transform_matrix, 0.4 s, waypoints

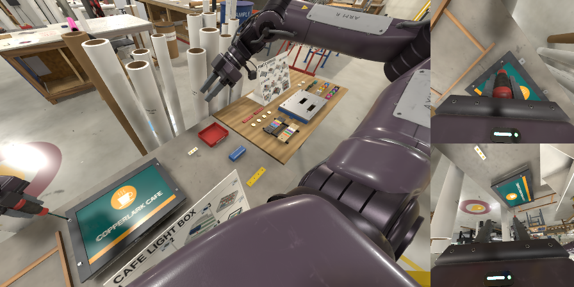R 511 -247 1310, 16 69 -71, -97 23 0, 47. L 536 381 1096, 0 0 -100, 81 -58 0, 29. Base. Head -32 50. Camera 121 -40 1578, 54 -34 -77, -53 -85 0
right matrix: -0.164 -0.973 0.163 0.511 -0.687 0.231 0.689 -0.247 -0.708 0.001 -0.706 1.310; gripper: 0.047
left matrix: 0.580 0.815 0.000 0.536 0.815 -0.580 -0.004 0.381 -0.004 0.002 -1.000 1.096; gripper: 0.029
base: 0.000 0.000 0.000
head: -0.557 0.879

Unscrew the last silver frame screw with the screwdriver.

right matrix: -0.165 -0.973 0.161 0.511 -0.690 0.231 0.686 -0.247 -0.705 0.002 -0.710 1.310
left matrix: 0.994 0.109 0.001 0.535 0.109 -0.994 -0.007 0.381 0.001 0.007 -1.000 1.097; gripper: 0.000
